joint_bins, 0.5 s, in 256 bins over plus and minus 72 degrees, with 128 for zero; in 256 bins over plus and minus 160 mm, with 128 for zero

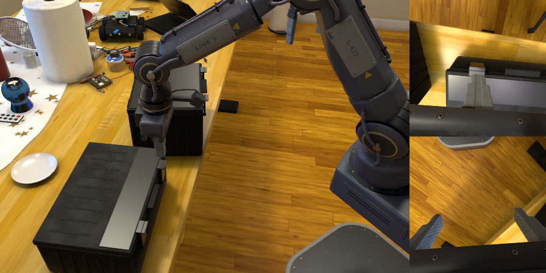R joints -32 40 14 75 -24 81 51, 441 60 291, 0 0 -100, 0 100 0, 110. L joints 14 30 -48 82 11 61 -10, 365 575 165, 0 0 -100, -75 66 0, 0. Torso joints 480. Camera -200 841 728, 63 -43 -64, -56 -83 1

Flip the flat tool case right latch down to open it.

128 128 128 128 128 128 128 255 134 135 132 126 132 123 125 0 128
